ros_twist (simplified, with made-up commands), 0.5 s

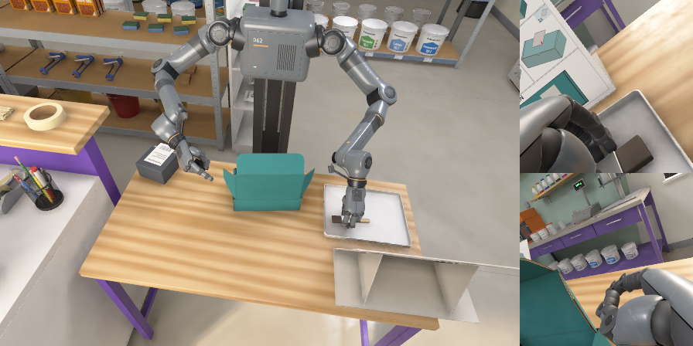R 576 -164 962, -9 88 -47, 100 7 -6, 0, tips 35 77 94, 30 110 121, 6 41 65, -13 38 60. L 625 330 820, 0 -1 -100, -100 -9 0, 30, tips 16 -21 124, 25 -68 125, 6 -68 125, -13 -40 67. Base. Camera 1311 75 1752, -68 -6 -73, -13 99 3

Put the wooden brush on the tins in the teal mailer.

right_twist: {linear: {x: 0.000, y: 0.000, z: 0.000}, angular: {x: 0.00, y: 0.00, z: 0.00}}
right_gripper: {position: 0.000}
right_thumb: {thumb_x: 0.000, thumb_y: 0.000, thumb_z: 0.000}
right_index: {index_x: 0.000, index_y: 0.000, index_z: 0.000}
right_middle: {middle_x: 0.000, middle_y: 0.000, middle_z: 0.000}
right_ring: {ring_x: 0.000, ring_y: 0.000, ring_z: 0.000}
left_twist: {linear: {x: -0.002, y: 0.001, z: 0.006}, angular: {x: 0.00, y: 0.00, z: 0.00}}
left_gripper: {position: 0.011}
left_thumb: {thumb_x: 0.003, thumb_y: -0.027, thumb_z: -0.008}
left_index: {index_x: -0.002, index_y: 0.013, index_z: -0.004}
left_middle: {middle_x: 0.000, middle_y: 0.011, middle_z: -0.005}
left_ring: {ring_x: 0.000, ring_y: 0.000, ring_z: -0.006}
cmd_vel: {linear: {x: 0.000, y: 0.000}, angular: {z: 0.000}}
